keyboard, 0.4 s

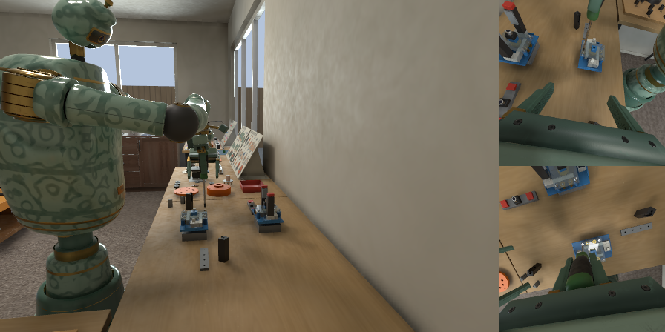R -153 216 1015, 10 99 0, 13 -1 -99, 29. L -184 277 1187, 8 71 -70, -99 0 -11, 100. Base. Camera 1216, 0 20 98, 100 -1 0

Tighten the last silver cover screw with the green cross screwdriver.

R> a1 r1 s1 q51 x29
